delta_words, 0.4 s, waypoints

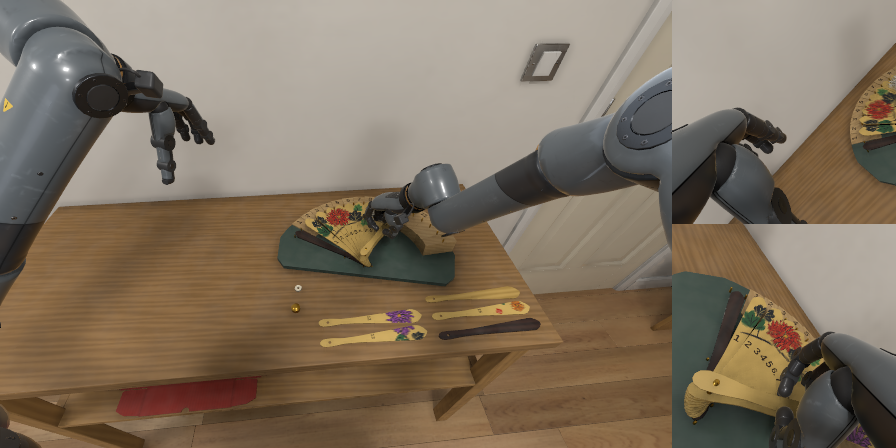R 114 542 510, -1 100 -4, -63 3 78, 3, tips 17 32 108, 25 56 108, 6 45 64, -14 43 57. L -248 267 425, 0 100 0, -14 0 -99, 96, tips 17 13 122, 29 -106 123, 6 -107 125, -18 -107 121. Base. Head 8 45. Camera 612, 0 71 70, 100 0 0

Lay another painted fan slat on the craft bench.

R right 1 up 27 tipnear 1 tipleft 1 close 3t501505498i500496498m500500500r500500500 L right 0 tipaway 0 B500500500
